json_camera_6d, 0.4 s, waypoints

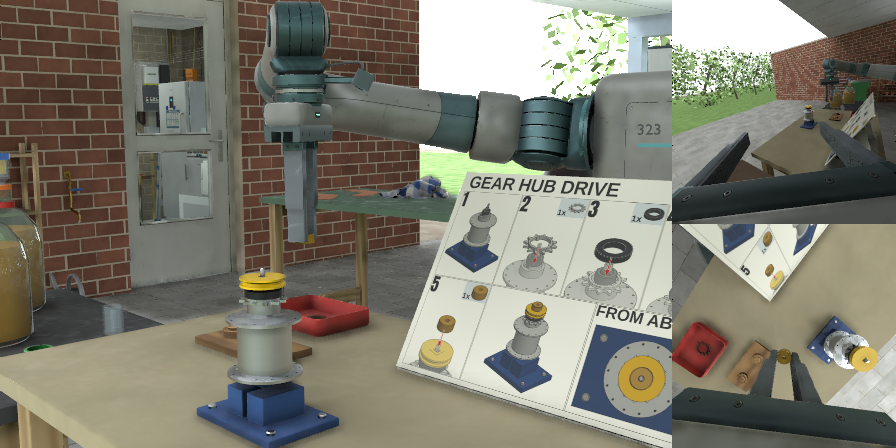R -44 10 1022, 2 99 12, -31 12 -94, 24. L 550 -43 534, -97 9 21, 20 -16 97, 128. Base. Camera 333, -1 -99 -12
{"right": {"position": [-0.044, 0.010, 1.022], "rotation": [0.952, 0.022, -0.305, -0.306, 0.124, -0.944], "gripper": 0.024}, "left": {"position": [0.550, -0.043, 0.534], "rotation": [-0.121, -0.983, -0.137, 0.199, -0.159, 0.967], "gripper": 0.128}, "base": [0.000, 0.000, 0.000]}

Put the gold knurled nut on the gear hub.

{"right": {"position": [-0.066, -0.012, 0.926], "rotation": [0.999, -0.018, 0.028, 0.030, 0.125, -0.992], "gripper": 0.000}, "left": {"position": [0.550, -0.042, 0.533], "rotation": [-0.120, -0.983, -0.136, 0.199, -0.158, 0.967], "gripper": 0.128}, "base": [0.000, 0.000, 0.000]}
